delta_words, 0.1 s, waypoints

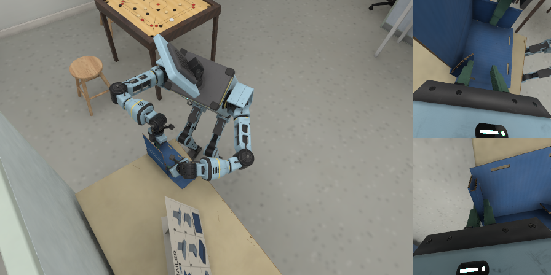R -232 1378 842, -13 98 -12, 68 0 -73, 9. L -133 1368 718, -48 71 52, 74 1 68, 40. Base. Camera 2251, 3 83 55, 100 -4 0

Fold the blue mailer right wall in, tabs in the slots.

R down 4 tipaway 0 close 9 L left 10 near 1 open 1 B500500500
